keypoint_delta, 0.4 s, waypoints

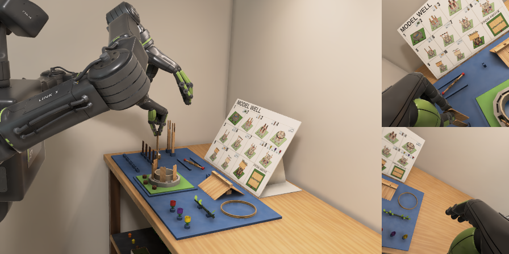R -60 209 1034, 0 100 0, 99 0 15, 96, tips 15 -12 123, 21 106 124, 4 106 125, -13 107 122, -28 104 102. L -106 429 1477, 4 100 2, -88 4 -47, 0, tips 15 -38 125, 17 -51 125, 6 -44 66, -10 -41 59, -22 -40 54. Base. Camera 601, 1 26 96, 100 -4 0

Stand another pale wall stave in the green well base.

R500500500t500500500 L565507425505500501505499502t501493498i501504499m500500500r500501500l500500500 B500500500
